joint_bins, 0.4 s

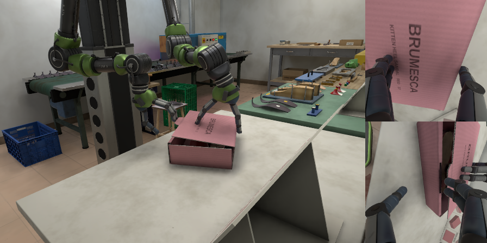R joints -11 -29 122 0 -95 -11, 350 -152 890, 57 24 -79, 73 30 62, 75, tips 0 -48 146, 12 45 146, -12 44 146. L joints -35 23 71 -24 -78 -121, 531 -73 895, -19 -8 -98, 91 37 -21, 126, tips 0 76 145, 12 -74 147, -12 -74 147. Torso joints 734. Base. Camera 924 -817 1213, -56 76 -34, 81 58 -4

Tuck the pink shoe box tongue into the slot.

129 128 117 128 139 127 164 128 128 128 128 130 128 128 130 128 128 128 128 127 128 128 244 128 128 128 128 128 128 128 127 128 128 128 128 128
